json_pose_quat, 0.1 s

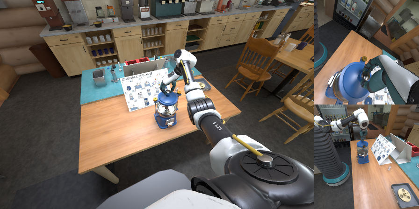R 558 -343 320, 0 0 -100, 24 97 0, 23, tips 15 27 124, 24 65 125, 6 65 125, -10 42 56, -22 42 51. Base. Head -25 48. Camera 65 -38 839, 61 -28 -75, -42 -91 0
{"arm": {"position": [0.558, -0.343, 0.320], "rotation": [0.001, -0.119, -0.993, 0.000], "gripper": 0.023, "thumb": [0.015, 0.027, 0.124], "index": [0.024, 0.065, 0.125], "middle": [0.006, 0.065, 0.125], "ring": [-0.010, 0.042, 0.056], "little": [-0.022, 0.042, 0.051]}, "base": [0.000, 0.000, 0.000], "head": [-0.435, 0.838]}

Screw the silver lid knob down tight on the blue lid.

{"arm": {"position": [0.558, -0.344, 0.320], "rotation": [0.001, -0.170, -0.985, 0.005], "gripper": 0.008, "thumb": [0.018, 0.046, 0.118], "index": [0.022, 0.054, 0.123], "middle": [0.006, 0.057, 0.122], "ring": [-0.010, 0.043, 0.056], "little": [-0.021, 0.041, 0.052]}, "head": [-0.432, 0.839]}
